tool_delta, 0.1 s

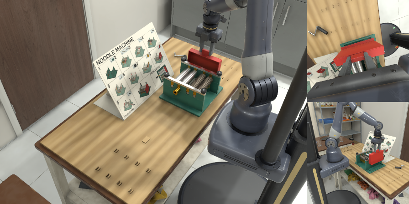R 259 824 1223, 0 100 0, 82 0 -58, 39. Base. Camera 1791, 1 69 73, 100 -1 0

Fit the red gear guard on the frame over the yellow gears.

R496501527501500500461 B500500500
